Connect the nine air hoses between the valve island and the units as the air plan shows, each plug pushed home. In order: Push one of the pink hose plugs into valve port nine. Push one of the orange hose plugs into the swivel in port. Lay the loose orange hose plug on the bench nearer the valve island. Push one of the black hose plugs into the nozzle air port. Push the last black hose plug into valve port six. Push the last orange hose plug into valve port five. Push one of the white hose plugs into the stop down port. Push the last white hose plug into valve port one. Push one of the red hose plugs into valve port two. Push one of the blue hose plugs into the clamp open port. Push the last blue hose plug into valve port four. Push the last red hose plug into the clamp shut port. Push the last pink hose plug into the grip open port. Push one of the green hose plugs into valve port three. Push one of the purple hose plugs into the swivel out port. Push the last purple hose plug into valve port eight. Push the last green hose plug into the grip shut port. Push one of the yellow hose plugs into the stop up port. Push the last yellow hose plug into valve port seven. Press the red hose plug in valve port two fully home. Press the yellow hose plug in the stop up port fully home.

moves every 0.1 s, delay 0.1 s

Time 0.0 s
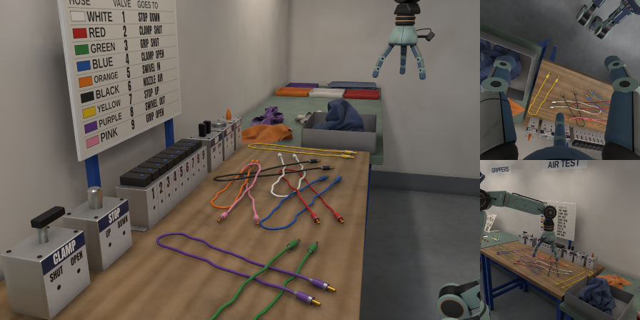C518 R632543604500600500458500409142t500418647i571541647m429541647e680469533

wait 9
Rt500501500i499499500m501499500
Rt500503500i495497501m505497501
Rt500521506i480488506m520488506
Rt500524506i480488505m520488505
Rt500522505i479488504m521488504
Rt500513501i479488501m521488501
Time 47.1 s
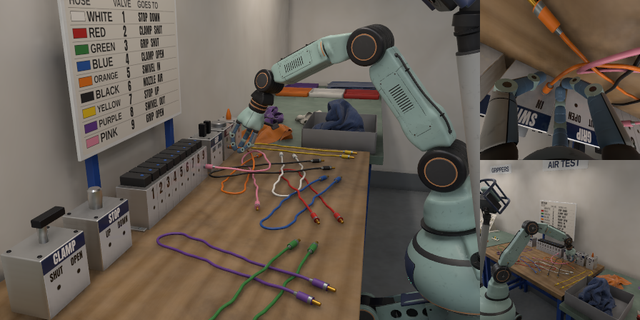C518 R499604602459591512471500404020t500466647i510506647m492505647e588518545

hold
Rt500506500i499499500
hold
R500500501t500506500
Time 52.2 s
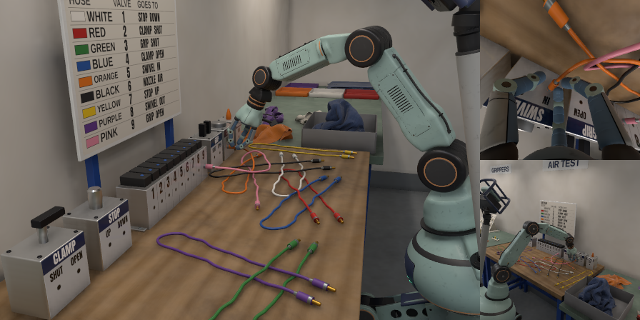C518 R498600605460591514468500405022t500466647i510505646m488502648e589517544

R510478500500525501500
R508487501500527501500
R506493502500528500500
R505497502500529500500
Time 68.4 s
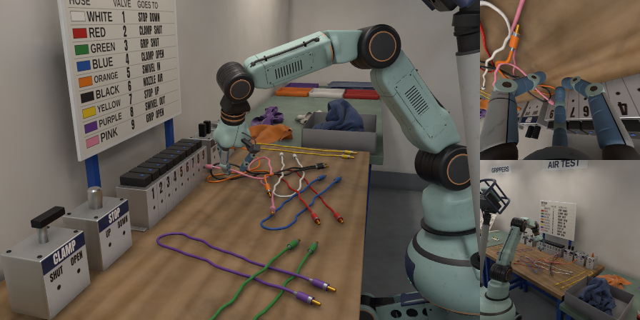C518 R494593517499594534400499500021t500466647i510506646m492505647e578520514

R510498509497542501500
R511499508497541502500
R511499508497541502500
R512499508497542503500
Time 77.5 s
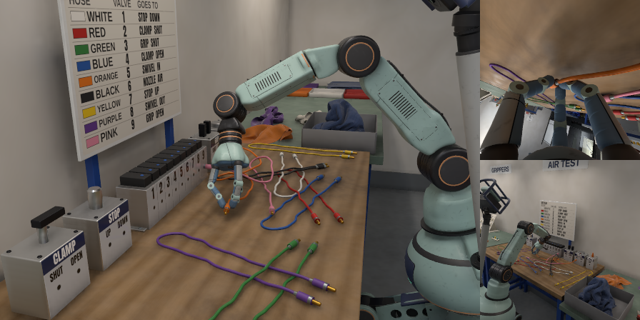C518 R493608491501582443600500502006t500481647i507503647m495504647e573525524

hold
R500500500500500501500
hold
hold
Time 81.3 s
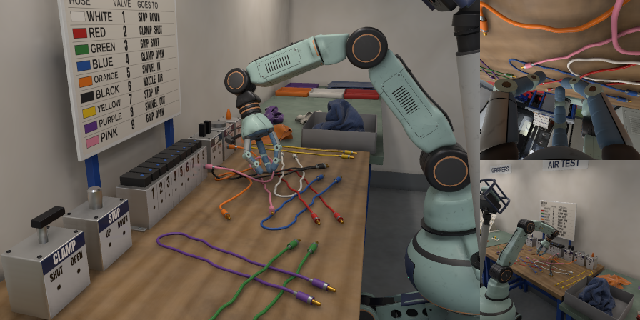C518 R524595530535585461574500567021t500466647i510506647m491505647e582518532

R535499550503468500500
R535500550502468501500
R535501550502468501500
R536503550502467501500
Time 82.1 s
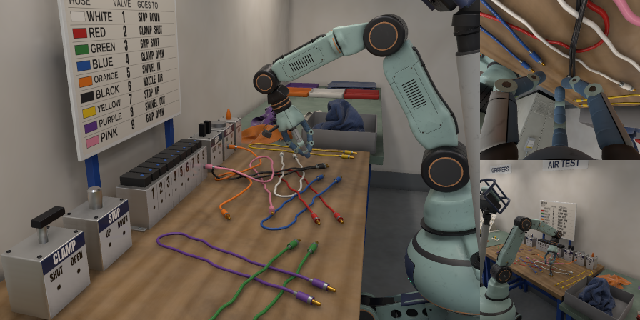C518 R553598571547588503497498600021t500466647i510506647m491505647e594511533

R526514536501481501500
R517514524501489501500
R510511513501495500500
R504507505
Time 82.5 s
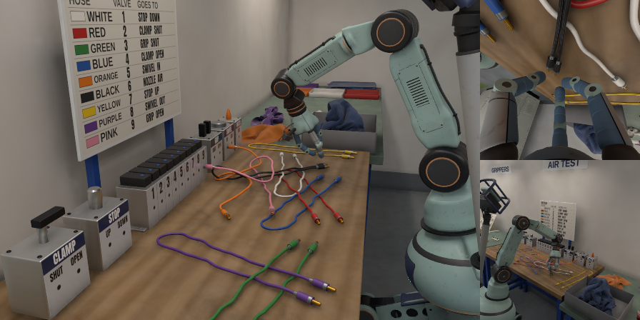C518 R563603585544589515474497597021t500466647i510506647m491505647e600508533

hold
hold
hold
hold
R515504501499493501500
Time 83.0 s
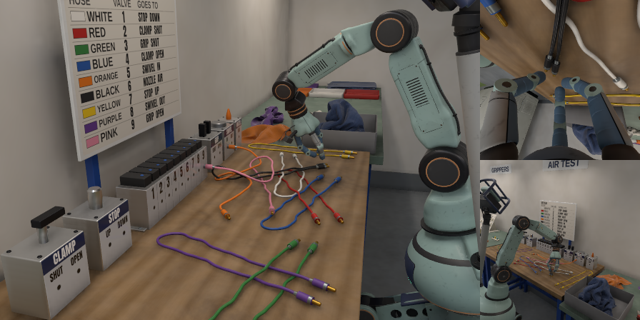C518 R563604586544589515474496596021t500466647i510506647m491505647e600509534

R530507502499485502500
R537508502499482503500
R533509502499484503500
R520511502500490501500
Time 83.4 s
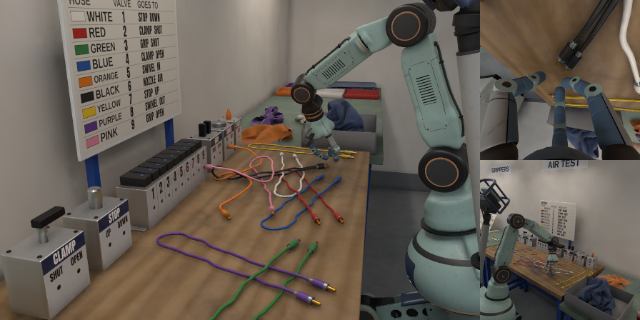C518 R575607587537590522455497589021t500466647i510506647m491505647e608505529

R507511500
R500509500
R499506500500500500500
R494503498
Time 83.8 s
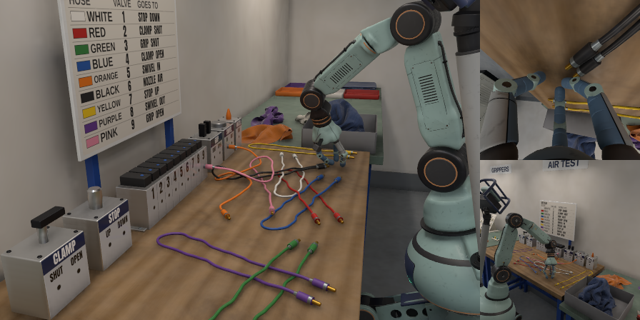C518 R578612587535590524449496586021t500466647i509506647m491505647e610504527

R489501495i501500500
R486500494i502500500
R486500495i504501500
R486500495i505501500
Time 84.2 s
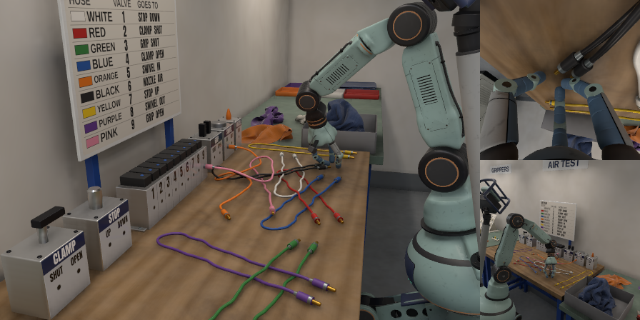C518 R573612585535590524449496586021t500466647i509506646m491505647e608505529

R488501494i506501501
R493501493
R499500493t500501500i504500503
R503500491t500501499i502500503
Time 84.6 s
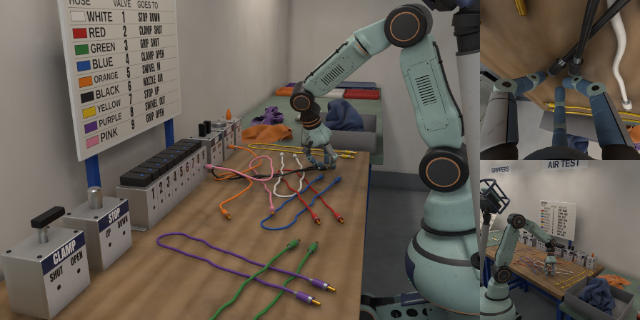C518 R570612582535590525449496586022t500466647i512507646m491505647e607505529

R505501489i500498503
R505501490i500496502
R504500493i501496501
R502497498t500500501i503496500
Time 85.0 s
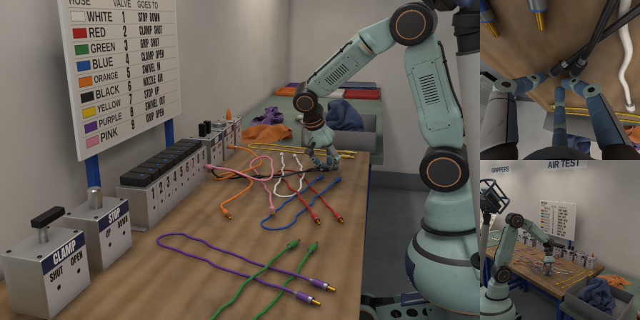C518 R571612578535590525449496586019t500467646i509505648m491505647e609504527

R500493501i505498498
R500488502i502501498
R498484501i500503499
R489488502i499503500
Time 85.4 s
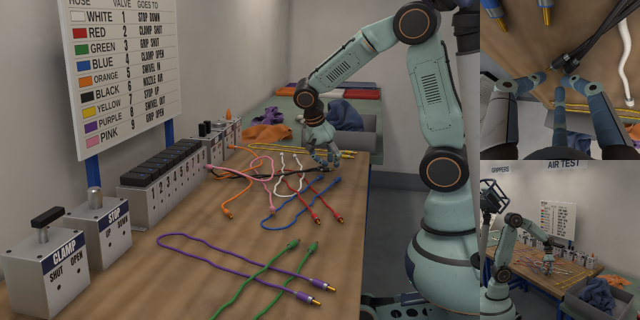C518 R572608579535590524449496586021t500467647i512503646m491505647e611503526

R480494504
R475497505i499501500
R475498505
R476498505
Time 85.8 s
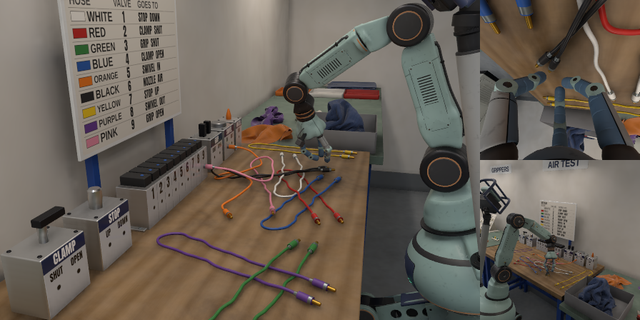C518 R562605580535590524450497586021t500467647i510506646m491505647e605506529

R477498504
R486499502
R495499501
hold
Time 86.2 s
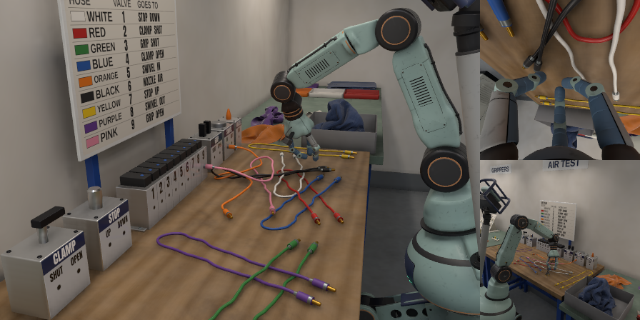C518 R555604582535590524450497586021t500467647i510506646m491505647e601507531

hold
hold
R506497497500503500500
R512495493500508500500
R520496488500515500500
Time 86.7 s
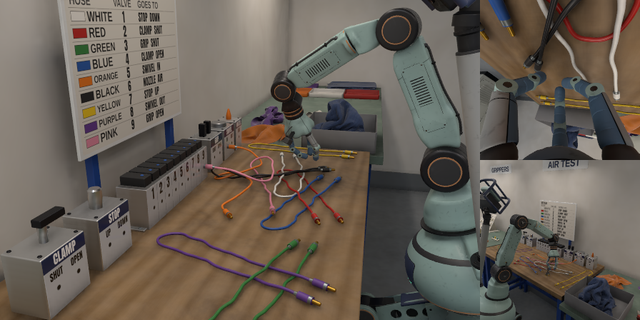C518 R557603581536590523452496588021t500467647i510506646m491505647e603507530

R524499485500519501500
R520503487499515500500
R512505492499509500500
R504504497
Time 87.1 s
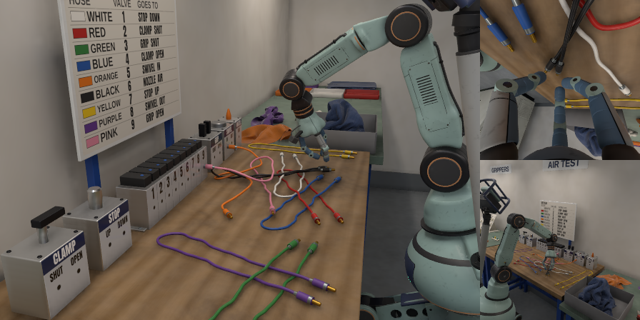C518 R566604575540591514473497596021t500467647i510506646m491505647e607505528

hold
hold
hold
hold
R514504500
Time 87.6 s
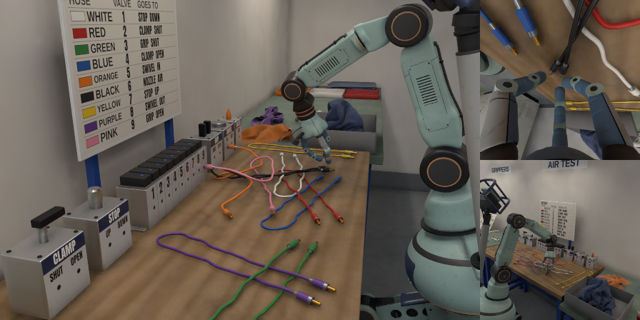C518 R566604575540591513475497597021t500467647i510506646m491505647e607505528

R529508499
R534508498
R531509498
R519511499
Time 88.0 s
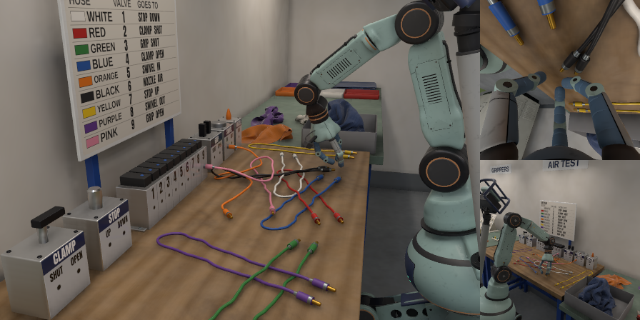C518 R579608574540591513475497597021t500467647i510506646m491505647e613503525

R507512500
R501510500
R499505499
R495502497
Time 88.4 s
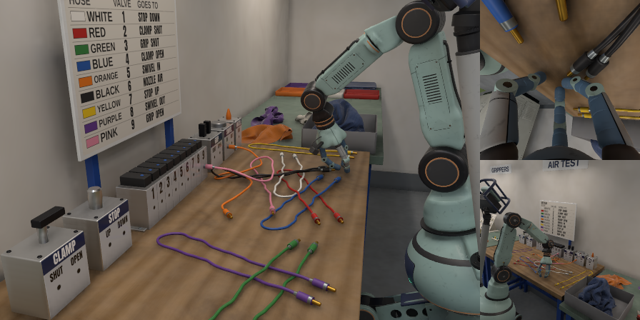C518 R581612574540591513475497597021t500467647i510506646m491505647e612503525

R491501494
R489500493
R489500493i501500501
R490500492
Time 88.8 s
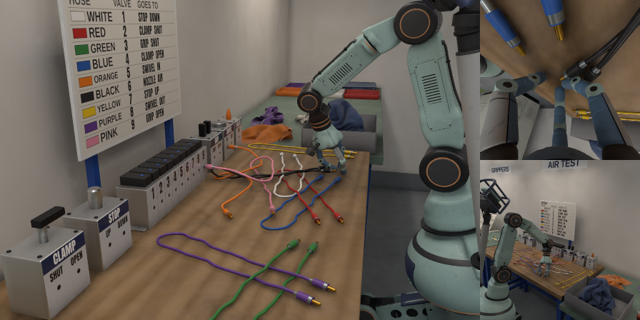C518 R577612571540591514475497597020t500467647i510506646m491505647e611503526

R491500493
R492500497i502500502
R494501503
R493501509i503500501
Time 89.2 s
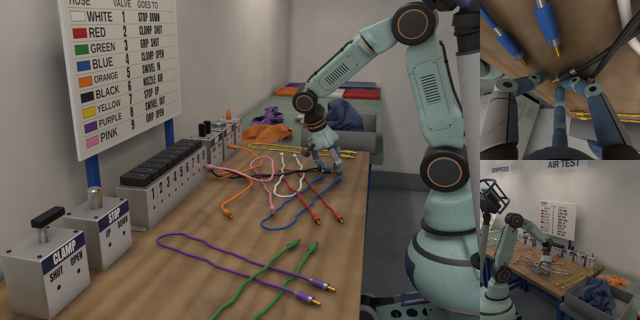C518 R574612569540591514475497597020t500467647i509505647m491505647e609504526

R492501513i505501501
R493500511i506503501
R496500506i507505501
R500497502i506506501
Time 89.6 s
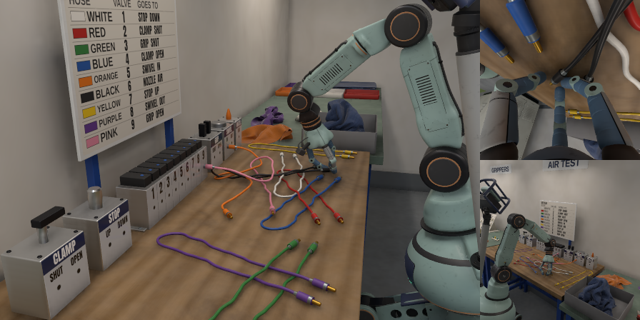C518 R570612574540591513475497597021t500467647i511505646m491505647e606505529

R502492499i504507502
R502487498i500503501
R499485499i496498500
R489488497i496495499
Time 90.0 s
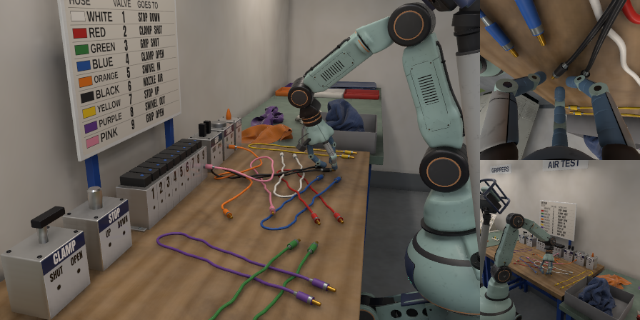C518 R571607574540591513475497597024t500467647i514510648m491505647e609504527

R480493494
R476495492i498498499
R477496493
R486498496
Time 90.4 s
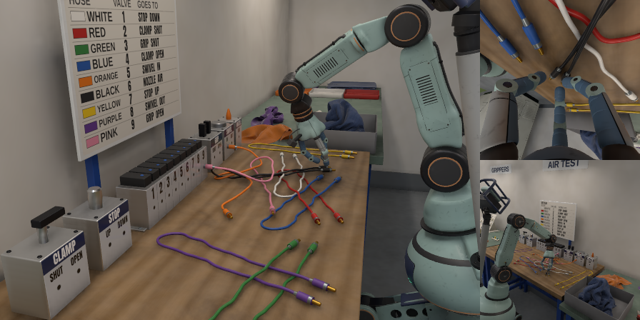C518 R562604571540591514475497597021t500466647i511506647m491505647e605506529

hold
R500500500
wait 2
R503497502
R506495504500501501500
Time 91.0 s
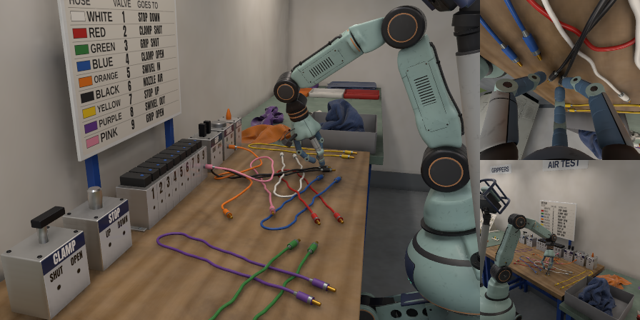C518 R560604570540591513475497597021t500466647i511506647m491505647e604506529

R512496506500502502500
R515499508500503502500
R512503507
R506505504
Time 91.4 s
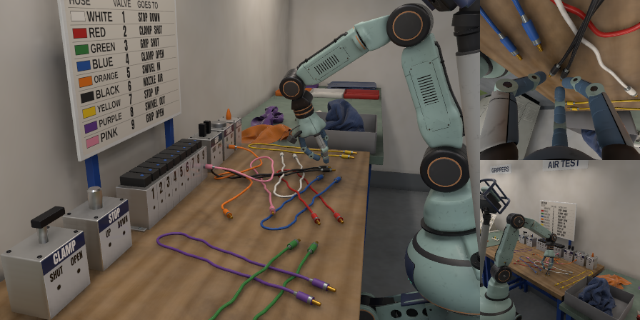C518 R565603573538592512478496597021t500466647i511506647m491505647e607505528

hold
R501501500
hold
hold
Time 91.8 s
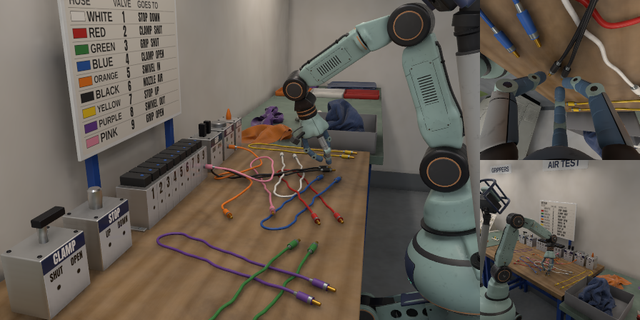C518 R567604574538592512478496597021t500466647i511506647m491505647e608505528

hold
R514503498500501500500
R529507496
R537508494
R533508495
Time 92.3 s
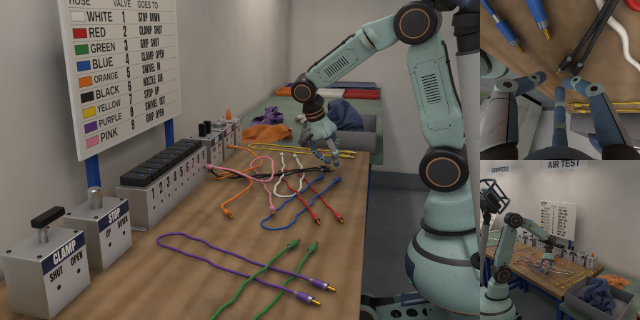C518 R575606573538592512479496598021t500466647i511506647m491505647e611503526

R520511497
R507513499
R501510500
R499505500
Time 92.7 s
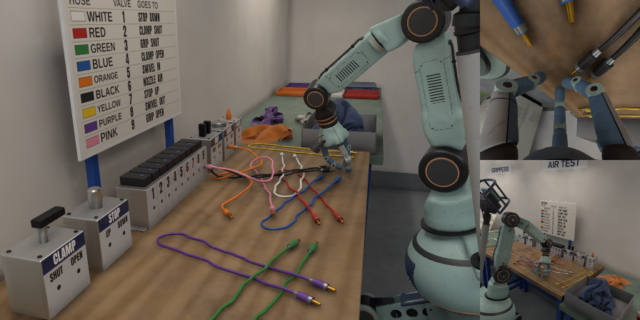C518 R582611572538592512479496598021t500466647i511506647m491505647e615502524

R496502503
R492501506
R489500506
R488500504
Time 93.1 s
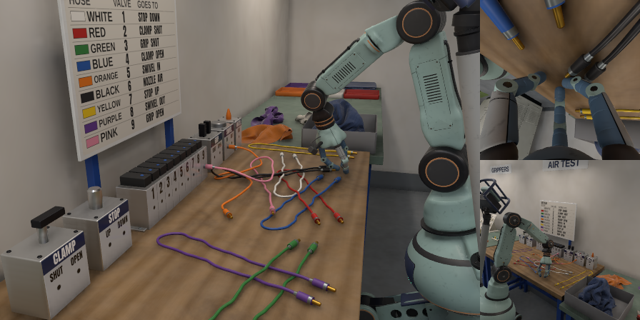C518 R580612573538592512479496598021t500466647i510506647m491505647e613503525

R488500503i500499500
R488500502
R488500500
R488500499
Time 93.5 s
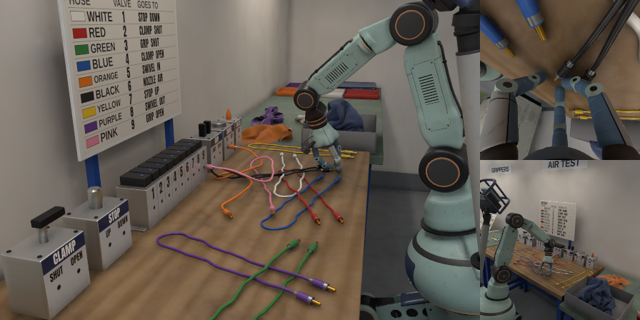C518 R574612574538592512479496598020t500466647i510505646m491505647e608504528

R488500499
R488500499
R487500499
R488501499i500501500
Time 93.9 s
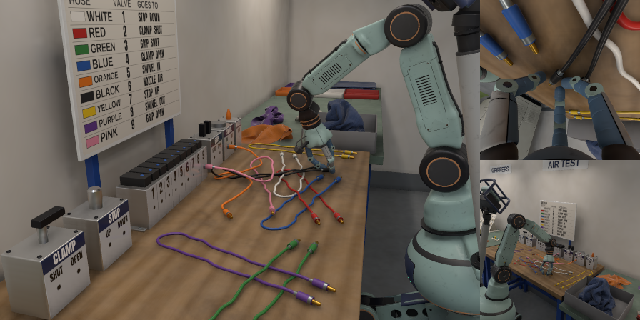C518 R568612574538592512479496598020t500467647i510505646m491505647e605506529

R493500499
R498500500
hold
hold
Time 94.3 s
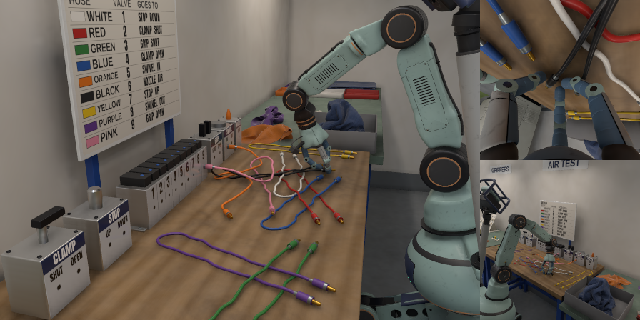C518 R567612574538592512479496598020t500467647i510506646m491505647e604506530

hold
hold
R500502500500500501500
R499503500499500503500
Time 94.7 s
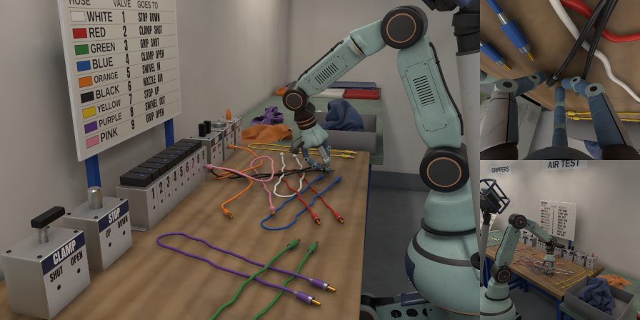C518 R566612574538592512479496598020t500467647i509506646m491505647e604506530

hold
Rt500499499i502500501
Ri504500502
Ri505499503
Rt500506500i500499501
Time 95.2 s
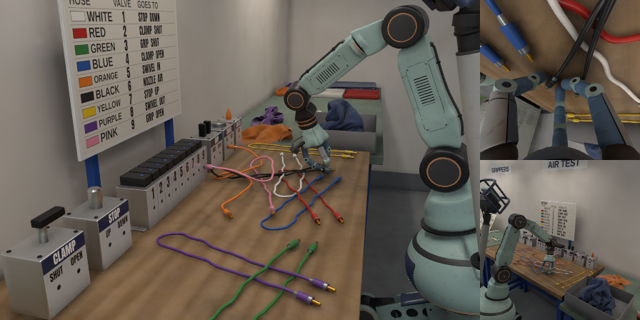C518 R566612574536593511479497598020t500466646i508506646m491505647e605506529

R501502499t500511501
R501503499t500511501
R501504500t500511500
R500506501t500513500
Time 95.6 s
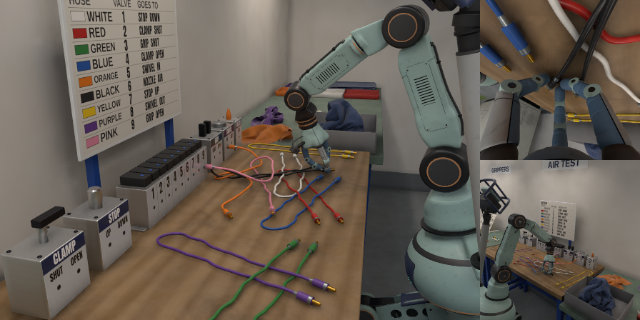C518 R566612573536593511479497598013t500475647i507505646m491505647e605506529

R500508502t500513500
R500509502t500506497i493495496m509495495
Rt500518490i477485484m524485484
Rt500528482i467479471m534479471
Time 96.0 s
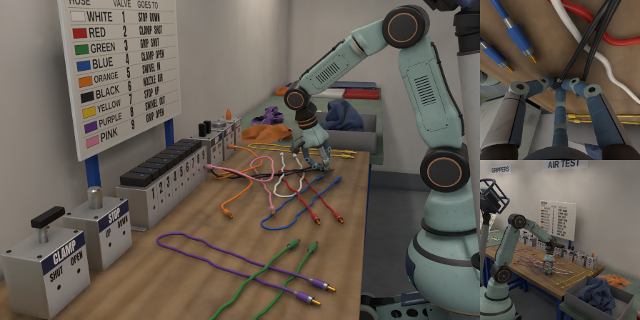C518 R566612573536593510479498598009t500480647i506505646m493505646e605506530

Rt500530483i467480470m533481470
Rt500531482i466480467m534480467
hold
hold
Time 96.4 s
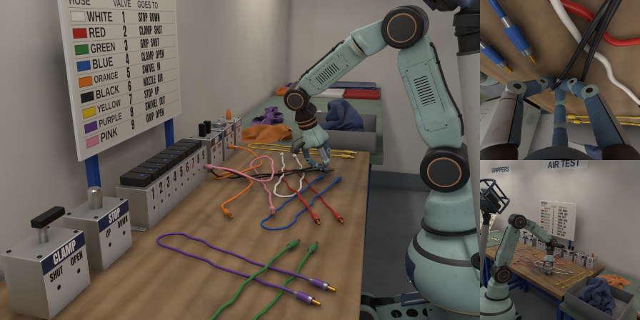C518 R566613573536593510479498598005t500480646i505503646m495503646e604506530

hold
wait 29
R502505504
R503500506
R502493511502498500500
